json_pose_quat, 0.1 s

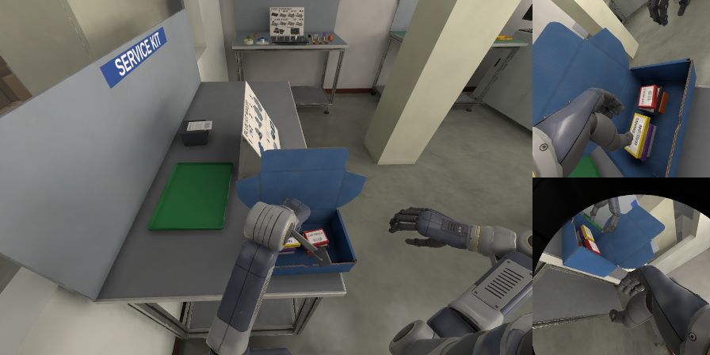R 401 -397 945, 39 25 -89, 49 76 43, 41, tips 15 19 125, 21 74 126, 4 75 126, -13 75 122, -27 77 109. L 419 -89 966, 16 7 -98, -76 64 -7, 43, tips 15 -19 124, 21 -77 125, 4 -77 125, -12 -77 122, -28 -79 109. Base. Camera 114 -6 1475, 71 -3 -71, -5 -100 0
{"right": {"position": [0.401, -0.397, 0.945], "rotation": [0.154, 0.293, 0.926, 0.182], "gripper": 0.041, "thumb": [0.015, 0.019, 0.125], "index": [0.021, 0.074, 0.126], "middle": [0.004, 0.075, 0.126], "ring": [-0.013, 0.075, 0.122], "little": [-0.027, 0.077, 0.109]}, "left": {"position": [0.419, -0.089, 0.966], "rotation": [0.087, -0.423, 0.902, -0.001], "gripper": 0.043, "thumb": [0.015, -0.019, 0.124], "index": [0.021, -0.077, 0.125], "middle": [0.004, -0.077, 0.125], "ring": [-0.012, -0.077, 0.122], "little": [-0.028, -0.079, 0.109]}, "base": [0.000, 0.000, 0.000]}

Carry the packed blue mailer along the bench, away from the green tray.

{"right": {"position": [0.400, -0.379, 0.952], "rotation": [0.156, 0.231, 0.948, 0.155], "gripper": 0.034, "thumb": [0.015, 0.022, 0.124], "index": [0.021, 0.072, 0.125], "middle": [0.004, 0.073, 0.125], "ring": [-0.013, 0.073, 0.122], "little": [-0.027, 0.075, 0.109]}, "left": {"position": [0.417, -0.075, 0.967], "rotation": [0.099, -0.358, 0.929, -0.001], "gripper": 0.034, "thumb": [0.015, -0.024, 0.124], "index": [0.021, -0.074, 0.125], "middle": [0.004, -0.075, 0.125], "ring": [-0.012, -0.074, 0.122], "little": [-0.028, -0.077, 0.109]}}
